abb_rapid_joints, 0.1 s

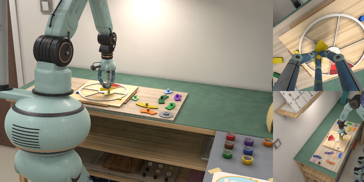R joints 8 28 123 4 21 -43, 379 -55 79, 0 1 -100, 85 53 0, 7, tips 0 -12 146, 10 6 146, -10 5 146. Torso joints 266. Base. Camera -1238 -747 734, 89 29 -36, 32 -95 2
MoveAbsJ [7.9,28.0,122.6,3.9,21.4,-43.4], vmax, fine, tool0;
g_MoveTo 7.1;
Set_thumb [0.0,-11.6,146.0];
Set_index [10.3,5.9,146.3];
Set_middle [-9.9,5.2,146.1];
Set_torso [265.8];
Set_base [0.0,0.0,0.0];

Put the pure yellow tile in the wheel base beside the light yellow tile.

MoveAbsJ [11.2,29.8,121.1,5.1,20.9,-55.5], vmax, fine, tool0;
g_MoveTo 0.0;
Set_thumb [0.0,-0.5,139.9];
Set_index [-4.7,-3.2,137.0];
Set_middle [4.9,-1.8,138.0];
